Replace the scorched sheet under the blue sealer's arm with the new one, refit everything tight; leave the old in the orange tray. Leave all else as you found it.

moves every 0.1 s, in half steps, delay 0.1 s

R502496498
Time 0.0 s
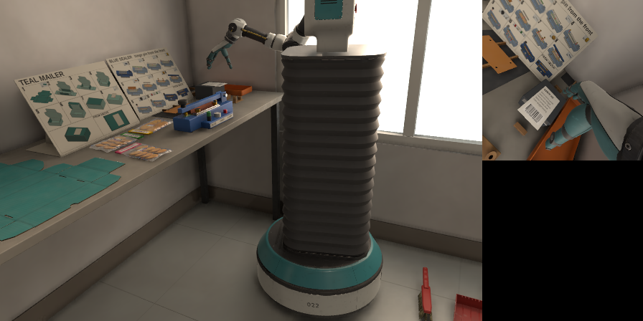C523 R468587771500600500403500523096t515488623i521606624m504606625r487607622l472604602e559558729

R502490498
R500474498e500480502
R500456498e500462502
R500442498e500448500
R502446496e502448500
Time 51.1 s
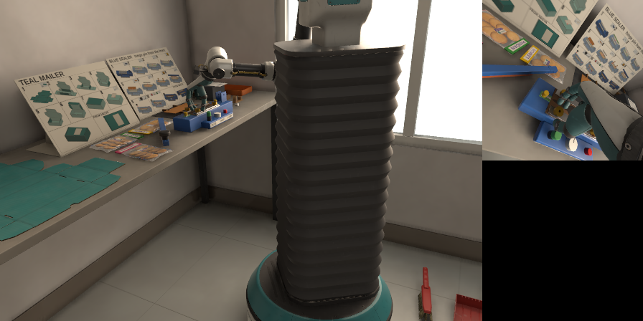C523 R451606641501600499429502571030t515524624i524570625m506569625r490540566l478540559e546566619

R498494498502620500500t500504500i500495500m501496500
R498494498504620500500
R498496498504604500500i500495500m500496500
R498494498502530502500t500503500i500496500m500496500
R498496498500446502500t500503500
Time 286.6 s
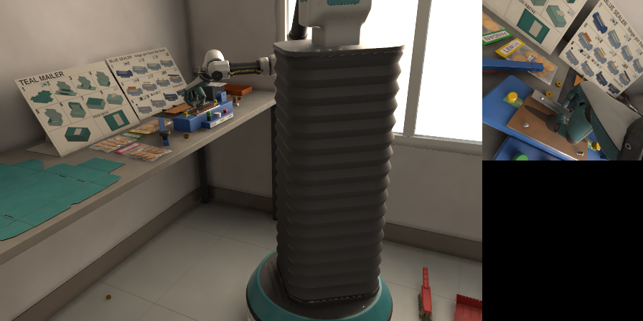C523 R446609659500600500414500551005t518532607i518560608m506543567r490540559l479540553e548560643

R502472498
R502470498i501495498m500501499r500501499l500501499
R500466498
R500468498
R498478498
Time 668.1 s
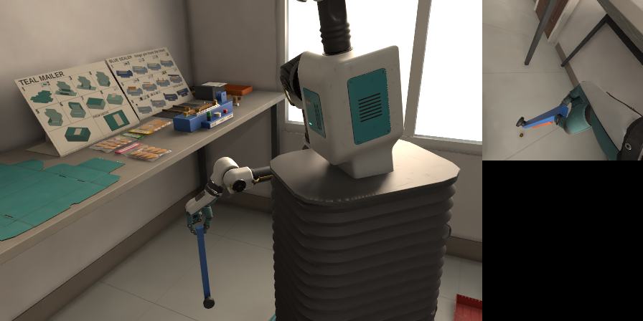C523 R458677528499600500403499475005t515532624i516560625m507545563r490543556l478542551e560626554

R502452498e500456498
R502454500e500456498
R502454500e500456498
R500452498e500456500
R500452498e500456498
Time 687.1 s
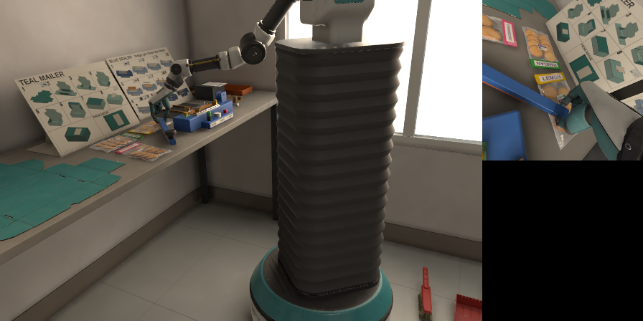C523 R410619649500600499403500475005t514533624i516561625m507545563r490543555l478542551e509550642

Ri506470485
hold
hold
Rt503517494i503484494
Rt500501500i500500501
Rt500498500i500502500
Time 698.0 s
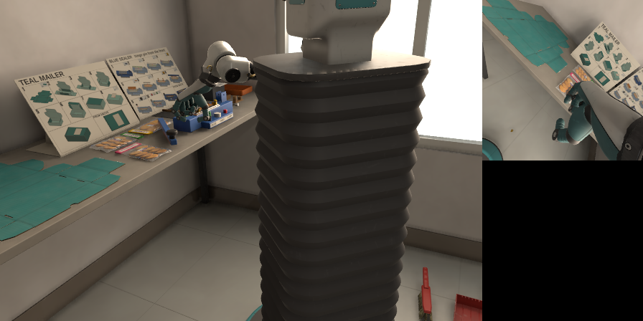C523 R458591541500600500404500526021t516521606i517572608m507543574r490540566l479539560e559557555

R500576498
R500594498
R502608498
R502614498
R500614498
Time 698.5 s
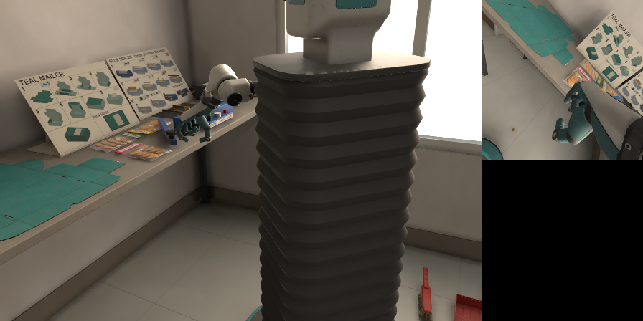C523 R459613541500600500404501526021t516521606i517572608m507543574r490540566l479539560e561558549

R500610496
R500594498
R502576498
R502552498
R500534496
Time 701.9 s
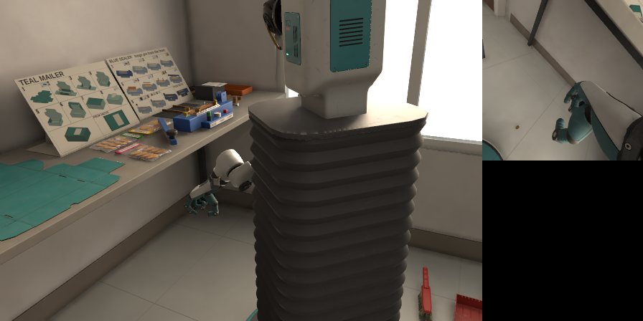C523 R460676541501600501404501526021t516521606i517572608m507543574r490540566l479539560e555594543

R500544498e498544502
R500542498e498542504
R500542500e498542504
R500540500e500542504
R500544500e498544502
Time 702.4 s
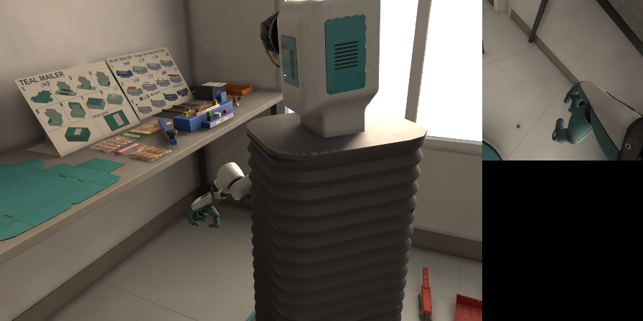C523 R460687541501600501404501526021t516521606i517572608m507543574r490540566l479539560e555604544

R500544498e498542502
R500544498e498542502
R502542498e498542504
R502546500e498542504
R500544500e498542504
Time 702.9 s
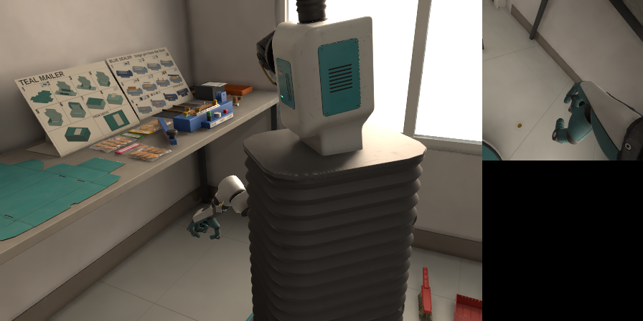C523 R460699541501600501404501526021t516521606i517572608m507543574r490540566l479539560e555615544

R500542500e498542504
R500544498e498542502
R500542498e498542502
R500540498e498542504
R500542500e498542504
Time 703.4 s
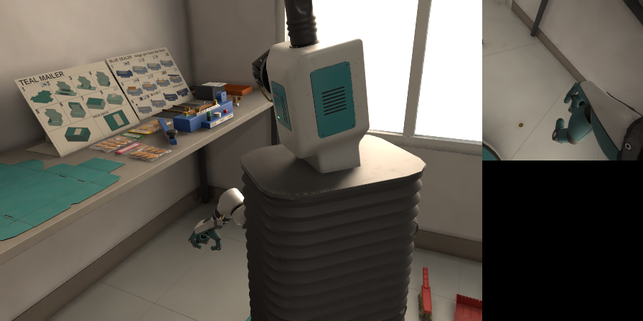C523 R460710541501600501404501526021t516521606i517572608m507543574r490540566l479539560e554625544

R500544500e496542504
R502544498e496542502
R502542498e498542502
R500542498e498542504
R500542500e496544504
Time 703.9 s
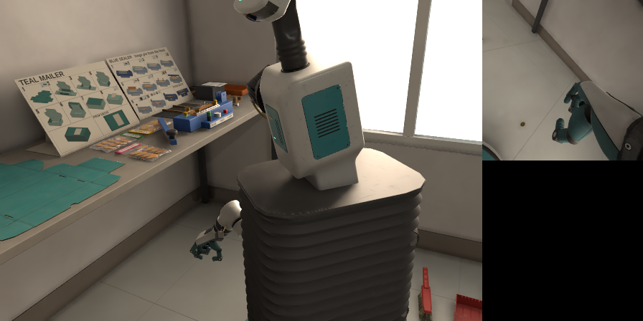C523 R460721541501600501404501526021t516521606i517572608m507543574r490540566l479539560e554636545

R500542500e498544504
R500542500e498544504
R500542500e496544504
R500540500e498542504
R500540498e498542504
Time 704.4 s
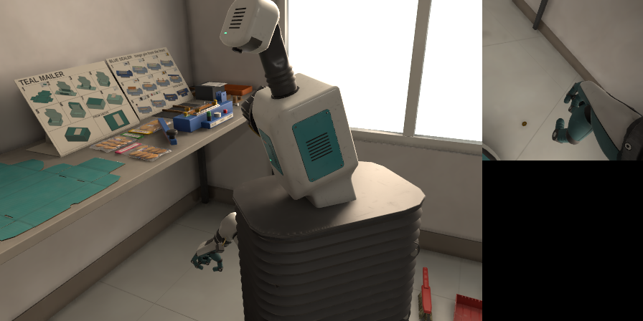C523 R460732541501600501404501527021t516521606i517572608m507543574r490540566l479539560e553647545

R500538498e497542506
R500534500e499540508
R498526500e499536508
R498518498e499526506
R498510498500500502500e498516504
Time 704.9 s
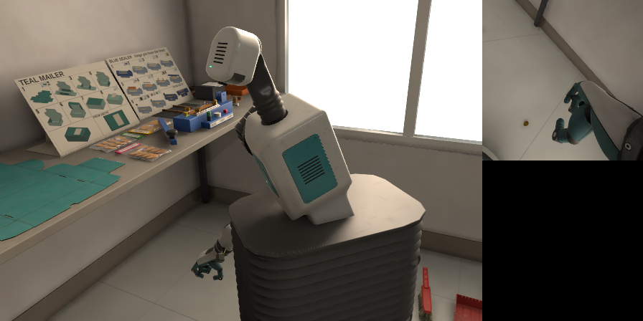C523 R459741541501600500404501526021t516521606i517572608m507543574r490540566l479539560e553656547

hold
hold
hold
hold
R500500498
hold
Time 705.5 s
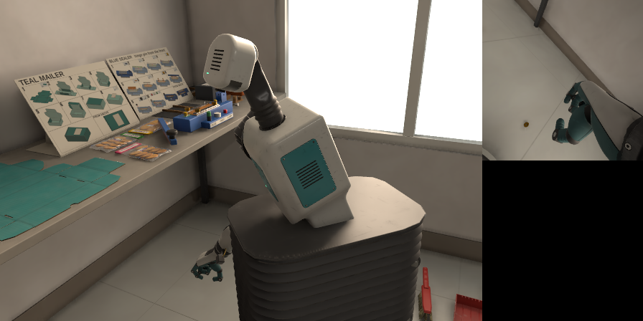C523 R459741541500600500404500526021t516521606i517572608m507543574r490540566l479539560e553657547

R502502500
R506514503e500510504
R508532503500500498500e497526506
R508548501e498540504
R504552500e496544504
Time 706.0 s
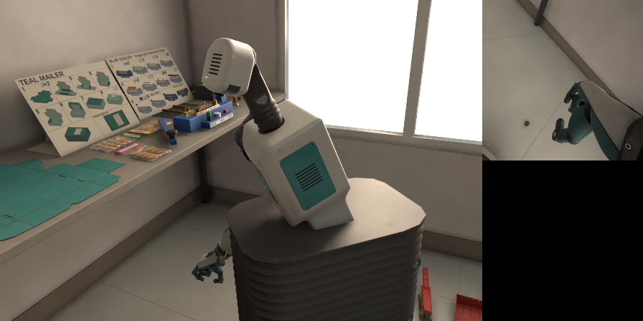C523 R460746541501600500404501527021t516521606i517572608m507543574r490540566l479539560e553661547

R500548500e494544503
R496536498e495540508
R492518497500500502500e497530508
R494502497
R496494498500500502500
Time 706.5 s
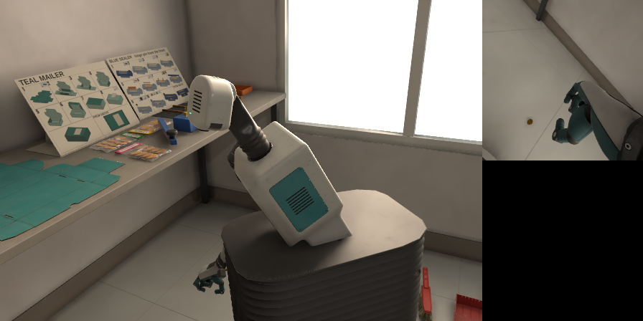C523 R459756541501600500404501527021t516521606i517572608m507543574r490540566l479539560e552669548

hold
hold
hold
hold
R502498500
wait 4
R502498502
hold
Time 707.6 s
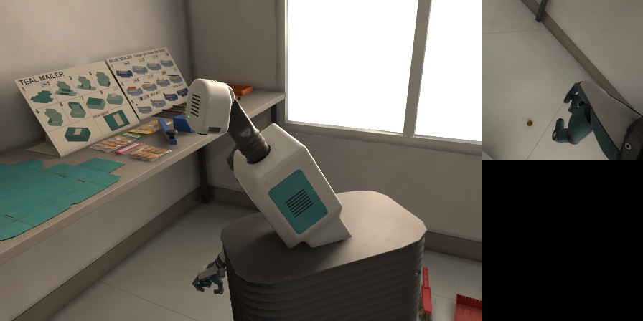C523 R459755541500600500404500527021t516521606i517572608m507543574r490540566l479539560e552669548

hold
hold
B500504500
B500516500
R502496498 B501529500
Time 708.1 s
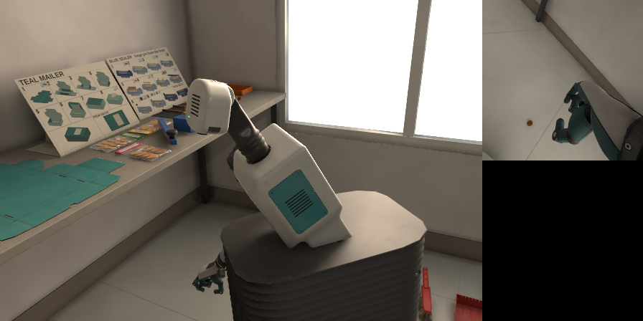C523 R459756540501600500404501527021t516521606i517572608m507543574r490540566l479539560e553669546

B501534500
B501527500
B500512500
hold
hold
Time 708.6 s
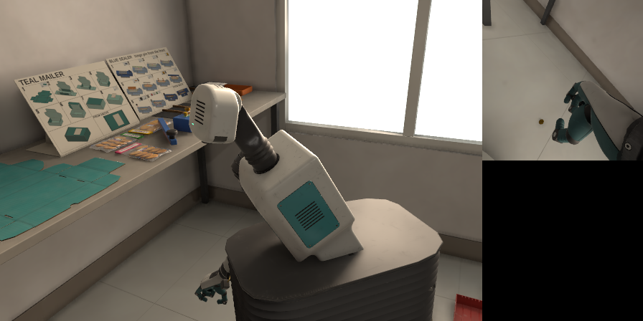C523 R463755528500600501404500527021t516521606i517572608m507543574r490540566l479539560e556669536

hold
hold
hold
hold
hold
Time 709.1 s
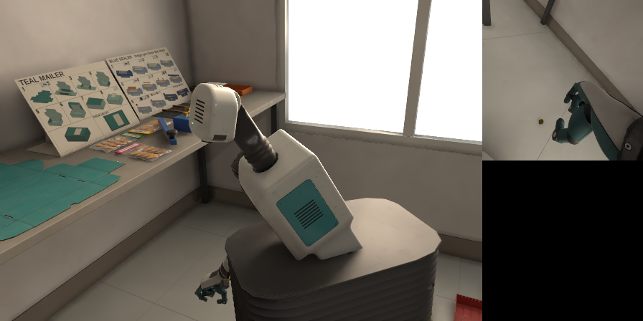C523 R463755528501600500404500527021t516521606i517572608m507543574r490540566l479539560e556669536

Rt501499502i500501503
Rt501494509i498509511
Rt502483517i498521517
Rt497473515i499530512
Rt499475508
Rt500483501
Rt500493499i501503499
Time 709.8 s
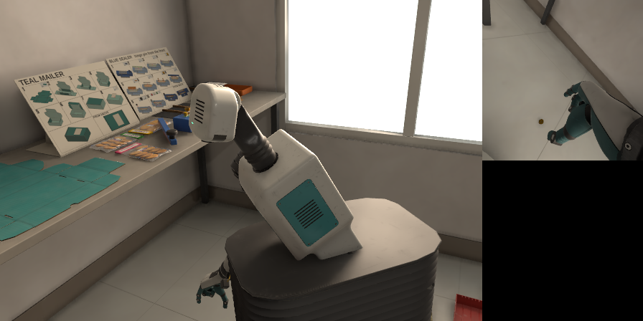C523 R463755528501600500404500527065t516493624i515604624m507543574r490540566l479539560e556669536

Rt499497499i500501500
hold
Rt499498500
hold
hold
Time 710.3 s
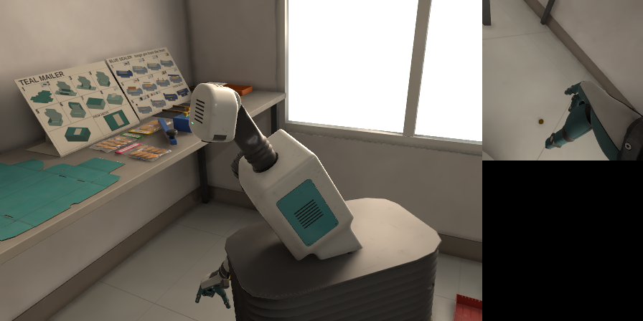C523 R463755528501600500404500527072t515488623i515606624m507543574r490540566l479539560e556669536

R500500498
R502502496498498500500
R503506494496496498500
R505508494494494497500
R503512490492494497500
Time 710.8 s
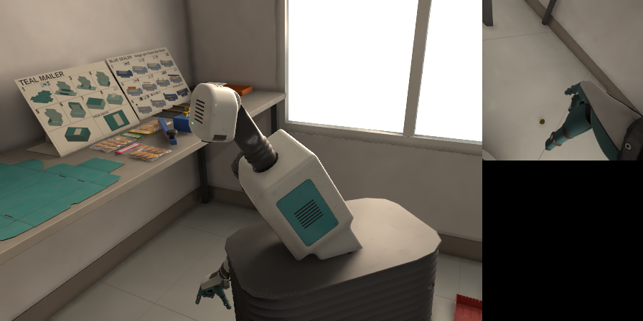C523 R463757528501600498403502525072t515487623i515606624m507543574r490540566l479539560e555669536

R503514488490492497500
R503516486488492497500
R503518486488490497500
R503518484486490497500
R502518482486490499500
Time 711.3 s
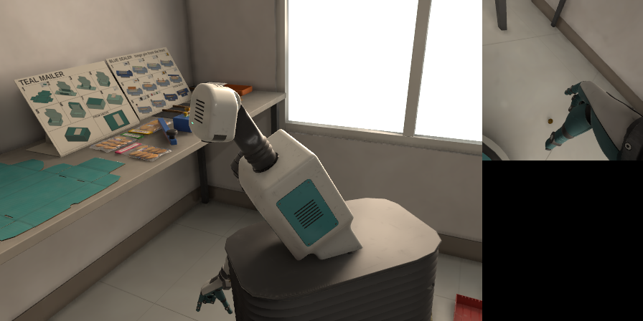C523 R464761524505599490402506517072t515487623i515606624m507543574r490540566l479539560e553671536

R500520482484490501500
R500520482484490503500
R498518482484490505500
R496516482483490506500
R492514481483492506500
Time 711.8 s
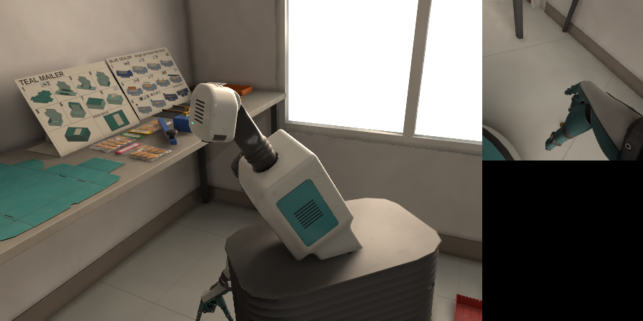C523 R463767519504597476401506508072t515487623i515606624m507543574r490540566l479539560e550673537

R492514483483494508500
R487512487483496510500
R485512491485498515500
R483510492487500515500
R482510496491504515500
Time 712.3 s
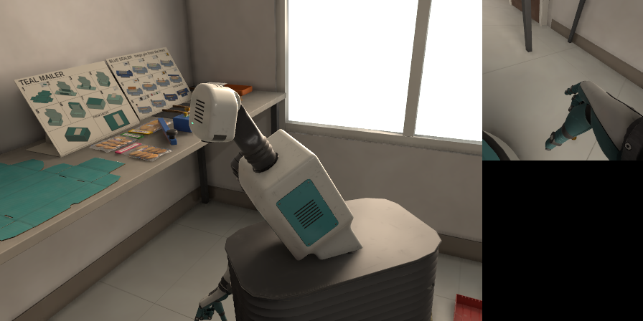C523 R460771515497593463400498503072t515487623i515606624m507543574r490540566l479539560e546675538

R478508500492506517500
R477510506494510518500
R475510512496512518500
R478512516499514514500
R478512520501516512500e479508506
